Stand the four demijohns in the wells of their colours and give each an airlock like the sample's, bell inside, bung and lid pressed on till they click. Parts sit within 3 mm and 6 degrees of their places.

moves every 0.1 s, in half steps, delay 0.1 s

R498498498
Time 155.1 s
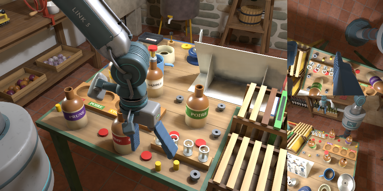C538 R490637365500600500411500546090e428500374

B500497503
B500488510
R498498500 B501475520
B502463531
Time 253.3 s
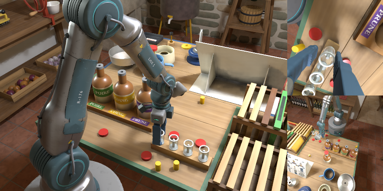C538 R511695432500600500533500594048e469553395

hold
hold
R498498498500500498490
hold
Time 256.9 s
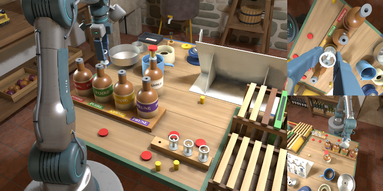C538 R454639502500600500522500598034e441553408

R479496545
R490498521
hold
R500498498
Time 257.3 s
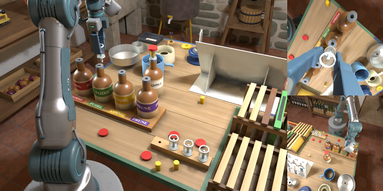C538 R450638511500600499520500598034e440558417

hold
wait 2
R502498496
hold
hold
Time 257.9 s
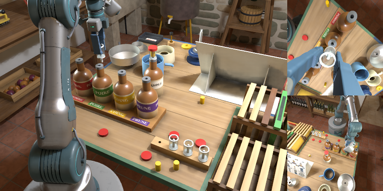C538 R450638511500600500520500598034e440558417

hold
R488506501
R478516502
R480518502502500500500
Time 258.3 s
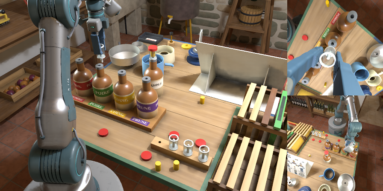C538 R449639511500600500520500598034e440558418

R488516499
R494512499
R498516498
R500520498
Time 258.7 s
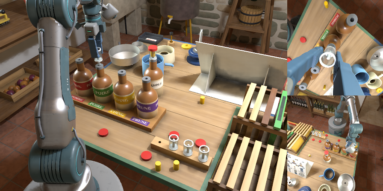C538 R446643512500600501520499598034e439558418

R500524498
R500526498
R500526498
R500514498
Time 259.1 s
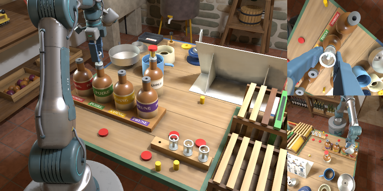C538 R446648512500600500520500598034e439559419

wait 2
R500502498
R500498498500500500515
R500498496500500500514
hold
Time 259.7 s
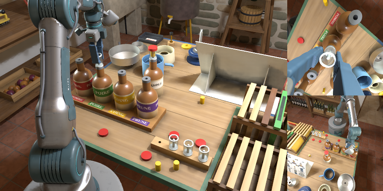C538 R446650512500600500520500598036e439560420

hold
R500494498
R500480498
R502460500
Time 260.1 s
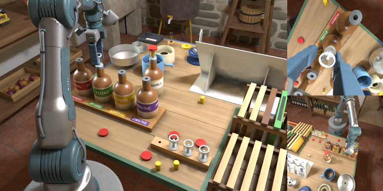C538 R446650512500600500520500598048e439559420

R506436497
R511426489
R529440469
R549464447
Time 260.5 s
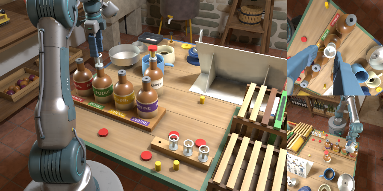C538 R447638511500600500520500598048e439558417

R563490431
R568508424
R570522424
R570528424
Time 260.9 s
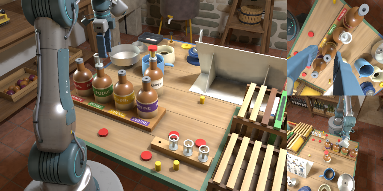C538 R460635498500600501520500598048e443552405

R570530424
R570530424
R568532424
R568532424
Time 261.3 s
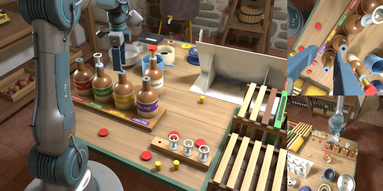C538 R473641484499600501520500598048e446548396

R568530424
R568530424
R568530424
R568530424
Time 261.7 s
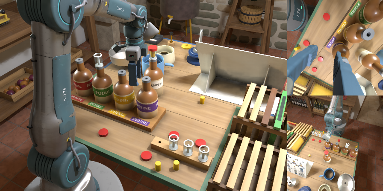C538 R491649466499600501520500598048e449547389

R568530424
R568532424
R568532424
R568530424
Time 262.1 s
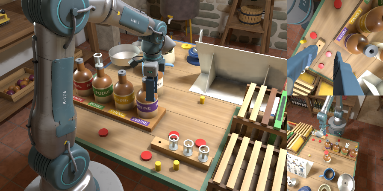C538 R506657449499600501520499598048e452546385

R569530426
R569532426
R567536426
R565542429
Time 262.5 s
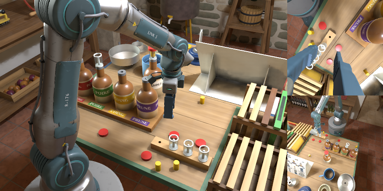C538 R521664433499600501520499598048e459548383

R559550435
R550558444
R532552464
R516540482
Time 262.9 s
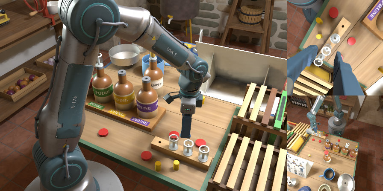C538 R534675420499600501520500598048e470551384

R505522493
hold
hold
hold
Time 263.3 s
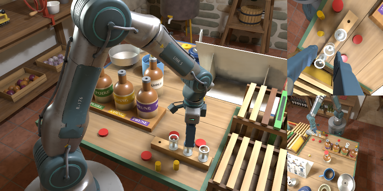C538 R537681417499600500520500598048e474553385

hold
hold
R498496500
R496496500
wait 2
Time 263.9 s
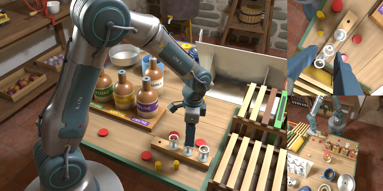C538 R536681418500600500520500598048e474553385

hold
R498510498
R498522496
R496536496
R496542496
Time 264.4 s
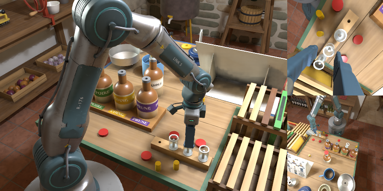C538 R536683418500600500520500598048e475553385

R496542498
R498536498
R498524498
R498514498500500498481
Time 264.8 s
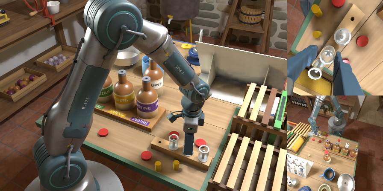C538 R536692417500600500520500598048e480557388

R498504496
hold
R498496496
R498498498502500500490
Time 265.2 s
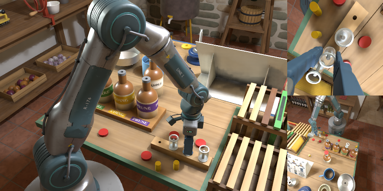C538 R536695417500600500520500598034e481557389

R500498498
R500496498
R498486498
R498474498
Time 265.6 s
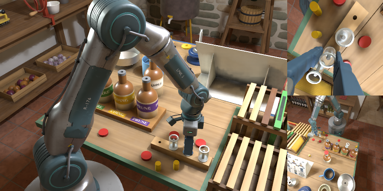C538 R536695417500600501520499598034e481557389

R498460498500500500500
R498454498
R498458498
R498468498
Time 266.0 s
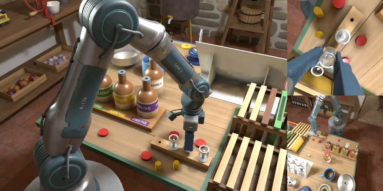C538 R536688417500600500520499598034e477554386

R500482500
hold
R498498498
hold
